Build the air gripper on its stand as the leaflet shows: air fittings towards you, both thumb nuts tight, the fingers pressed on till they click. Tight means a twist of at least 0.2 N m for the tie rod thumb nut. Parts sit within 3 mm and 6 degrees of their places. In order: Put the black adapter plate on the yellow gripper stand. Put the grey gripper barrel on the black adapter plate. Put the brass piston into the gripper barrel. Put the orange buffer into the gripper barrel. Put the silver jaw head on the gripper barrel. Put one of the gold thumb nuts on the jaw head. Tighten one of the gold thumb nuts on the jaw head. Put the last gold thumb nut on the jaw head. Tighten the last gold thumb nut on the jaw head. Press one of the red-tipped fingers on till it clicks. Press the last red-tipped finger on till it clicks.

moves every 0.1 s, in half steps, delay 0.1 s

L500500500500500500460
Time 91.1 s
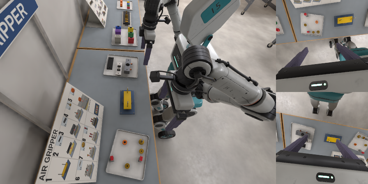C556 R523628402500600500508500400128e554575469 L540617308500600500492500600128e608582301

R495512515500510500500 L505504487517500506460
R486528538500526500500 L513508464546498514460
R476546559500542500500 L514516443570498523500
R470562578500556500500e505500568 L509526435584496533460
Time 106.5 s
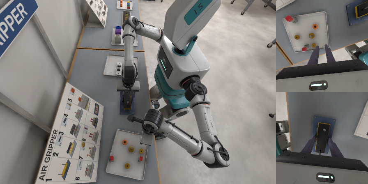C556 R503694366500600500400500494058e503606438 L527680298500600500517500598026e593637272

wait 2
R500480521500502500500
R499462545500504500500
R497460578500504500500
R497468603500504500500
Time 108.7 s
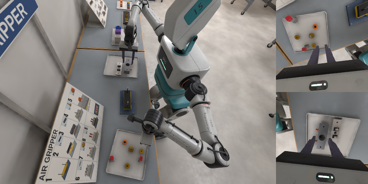C556 R501687447500600500400500507058e518607519 L527680298500600500517500598026e593637272

R499518502
R497536501
R498544499
R500544500
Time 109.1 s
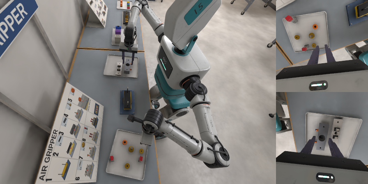C556 R500690447500600500400500507058e517609519 L527680298500600500518500598026e593637272

R500532500
R500520500500500500460
R500510500500500500460
R500504500500500500460
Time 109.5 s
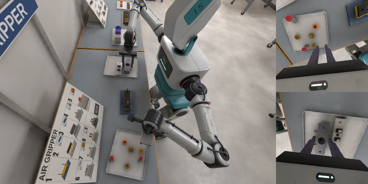C556 R500698447500600500400500507058e515611518 L527680299500600500518500598026e593637272

hold
hold
R500500500500500500460
R500500500500500500490
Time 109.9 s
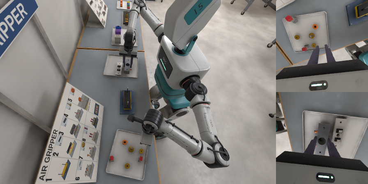C556 R500698447500600500400500507044e515611518 L527680299500600500518500598026e593637272

R500500500500500500490
R500500500500500500490
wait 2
R499472493
R500442482500498500500
R500422453
R500418423499496502500
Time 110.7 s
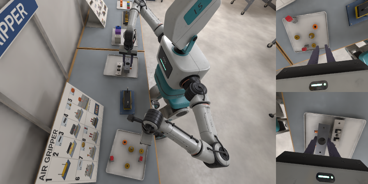C556 R500693446500600500400500506044e515609517 L527680299500600500517500598026e593637272

R502428403500494500500
R505440394500494500500e470448403
R503452388e474454396
R502458386497496501500e480464394
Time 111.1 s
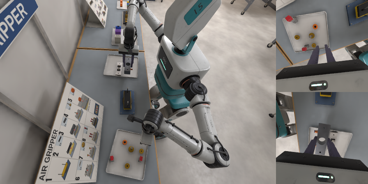C556 R501677426500600501400500503044e509597499 L527680298500600500517500598026e593637272

R503466384497494501500e484474394
R503470384e489484392
R501474383497496501500e495490391
R502478381497494501500e500498389
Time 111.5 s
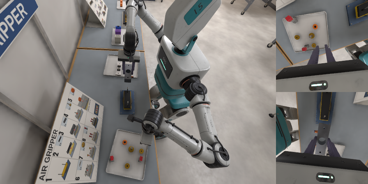C556 R502670401500600501400500500044e505591474 L527680298500600500518500598026e593637272

R501484383e505506389
R502492390499496502500e511512395
R501500410e511516415
R498506436497498501500e510516439
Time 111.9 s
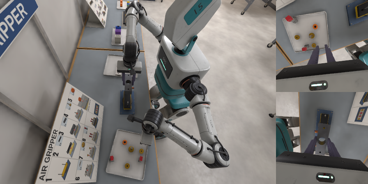C556 R503667375500600501400500496044e506592449 L527680298500600500517500598026e593637272

R496510464e504512468
R496514486e499508488
R497510496e497504496
R497506501e498502499
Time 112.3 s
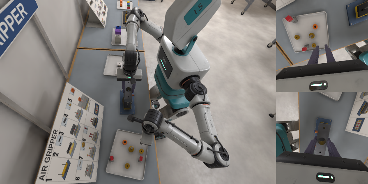C556 R503669366500600500400500495044e508595440 L527680298500600500518500598026e593637272

R499502502
R499502502
hold
hold
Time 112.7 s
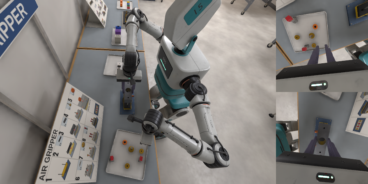C556 R503671366500600500400500495044e507596440 L527680298500600500518500598026e593637272

hold
R500502500
R500508500500498500500
R502512501
R502512501
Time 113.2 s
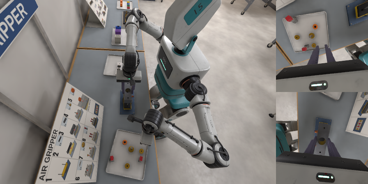C556 R503672366500600500400500494044e507596440 L527680298500600500517500598026e593637272

R500510500
R500508500
R502508501
R502508501
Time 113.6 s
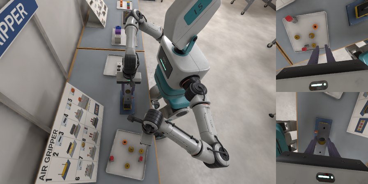C556 R503675366500600500400500494044e506598440 L527680298500600500517500598026e593637272

R500504500
R498500499
R498500499
hold
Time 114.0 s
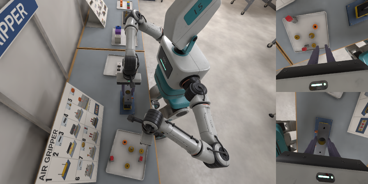C556 R503677366500600500400500494044e506598440 L527680298500600500517500598026e593637272

R500504500
R500506500
R500506500
R500504500
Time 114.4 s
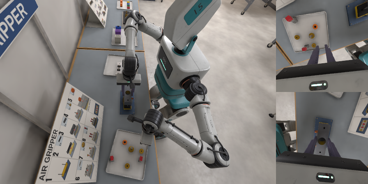C556 R503678366500600500400500494044e506599440 L527680298500600500517500598026e593637272

R500502500
hold
hold
R500512500
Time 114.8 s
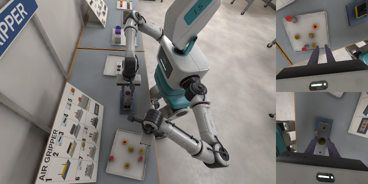C556 R503679366500600500400500494044e505599440 L527680298500600500517500598026e593637272

R500528500
R500534500
R500530500
R500520500
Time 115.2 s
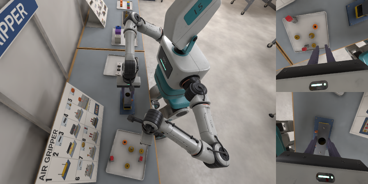C556 R503685366500600500400500494044e504601439 L527680298500600500518500598026e593637272

R500514500500500500514
R500506500
hold
hold
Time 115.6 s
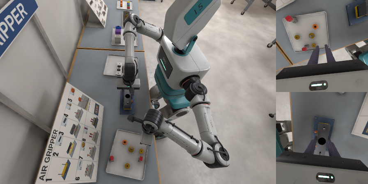C556 R503688366500600500400500494044e504603439 L527680299500600500518500598026e593637272

hold
hold
hold
hold
R501468503 L479498484
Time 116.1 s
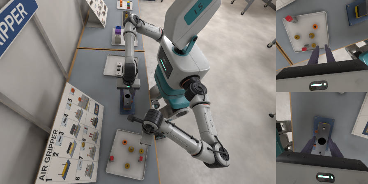C556 R503688366500600500400500494058e504603439 L527680298500600500517500598026e593637272

R498438512500502500500 L455498469
R485432549 L440514459
R476446587500502500500e497462587 L438534455
R471470609500502500500e493470607 L453544468
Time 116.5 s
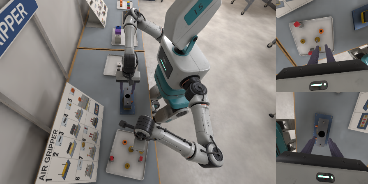C556 R501677373500600500400500495058e504598445 L517682291500600501517499598026e587638272

R470492620501502498500e492488613 L475544482
R469508622501504498500 L490536493
R469518622 L496524498499500502474
R469524622503502499500 L498510499
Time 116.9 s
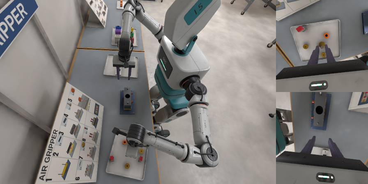C556 R494675398500600499400500497058e503594470 L512691288500600501518499598026e584640272

R469528622503502499500e512520604 L498504499
R470532620503504499500 L500502500
R470534616
R474534600502502501500
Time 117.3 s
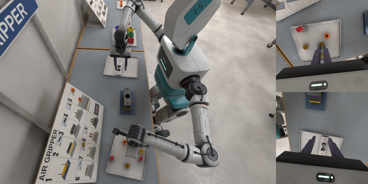C556 R487682425500600499400500500058e505599494 L512692288500600500517500598011e584640272

R479530582502502501500
R487524554e517516536
R493516530
R496506512
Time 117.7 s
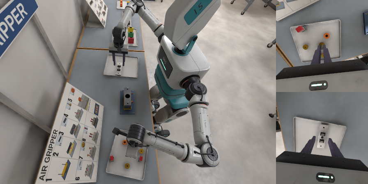C556 R483688440500600499400500500058e510606509 L512692288500600500517500598011e584640272

hold
hold
hold
L500478513
L496454532
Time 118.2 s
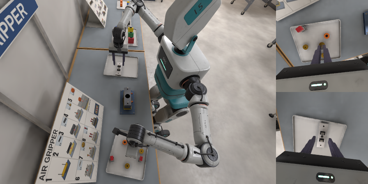C556 R483688441500600500400500500058e510607510 L512692288500600500517500598011e584640272

L491440563
L490438590
Re500500500 L489440601e440472515
L489444605e440452520
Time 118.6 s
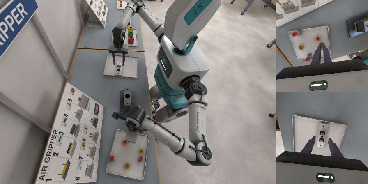C556 R483688441500600500400500500058e510607510 L510679303500600500518500598011e577638274

L488448607e444436524
R500502500 L488452607e445430532
L488456607e441438539
L488460612e434448547
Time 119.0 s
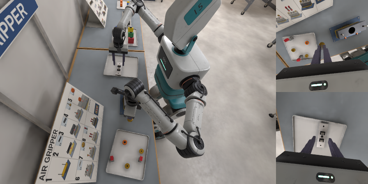C556 R483688441500600500400500500058e510607510 L508668327500600499517501598011e563625279

L487466613e431458554
L487474613e432464559
L488490612e435472563
L489508605e439484563
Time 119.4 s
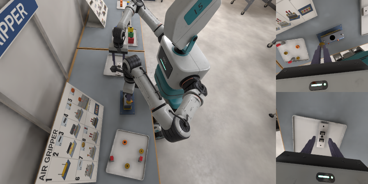C556 R483688441500600500400500500058e510607510 L505661351500600500517500598011e548615291

L492526575e457502543
L496538541e478510520
L499534515
L500522504
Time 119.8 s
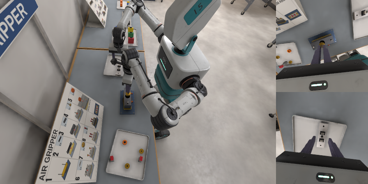C556 R483688441500600500400500500058e510607510 L503667366500600500517500598011e538614301

L499512502
L500508500
L500506500
hold
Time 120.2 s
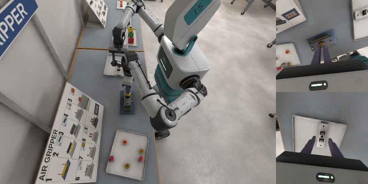C556 R483688441500600500400500500058e510607510 L503670366500600500517500598011e538616300

L500502500
hold
hold
hold
L499504497
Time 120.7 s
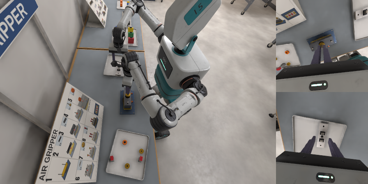C556 R483688441500600500400500500058e510607510 L503671366500600500518500598011e538616300

L497510496
L497512496
L498514499
L500522500
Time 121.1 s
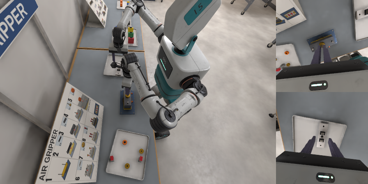C556 R483688441500600500400500500058e510607510 L503673365500600500518500598011e538617300

L500530500
L500532500
L500530500
L500522500
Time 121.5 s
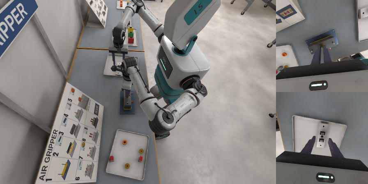C556 R483688441500600500400500500058e510607510 L503679365500600500517500598011e537620299

L500514500
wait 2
L500500500500500500515
hold
L500498500
